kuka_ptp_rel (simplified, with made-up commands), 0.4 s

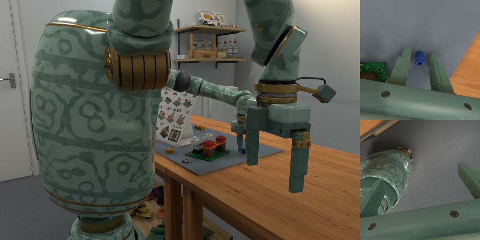R joints 14 138 -24 144 125 -50 46, 294 -373 205, 0 0 -100, 0 -100 0, 110. L joints 87 30 -94 66 -122 87 -148, 602 223 28, 1 -1 -100, 34 -94 1, 28. Torso joints 256. Base. Camera 11 -742 386, 29 93 -20, 95 -30 -1

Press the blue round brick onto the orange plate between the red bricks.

L: PTP_REL {A1 0.17, A2 -0.09, A3 -0.32, A4 0.29, A5 -0.37, A6 0.18, A7 0.42}
L: GRIP(13.4)
